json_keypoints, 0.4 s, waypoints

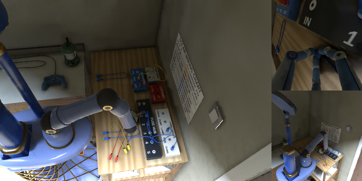R 477 156 797, 12 71 -69, -11 -68 -72, 14, tips 0 -15 146, 13 6 147, -14 6 147. Base. Camera 350 -536 2098, 12 55 -83, 99 -15 4
{"arm": {"points": [462.2, 70.3, 879.6, 478.8, 167.4, 809.2, 475.2, 144.5, 784.8], "thumb": [0.0, -15.0, 146.4], "index": [13.2, 5.7, 147.1], "middle": [-14.0, 5.7, 146.9]}, "base": [0.0, 0.0, 0.000]}

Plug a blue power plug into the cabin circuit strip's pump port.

{"arm": {"points": [461.7, 71.2, 885.9, 477.6, 163.6, 810.4, 475.4, 150.0, 795.9], "thumb": [0.0, -5.2, 142.1], "index": [-1.7, -0.9, 139.1], "middle": [1.0, -0.2, 139.1]}, "base": [0.1, 0.1, 0.000]}
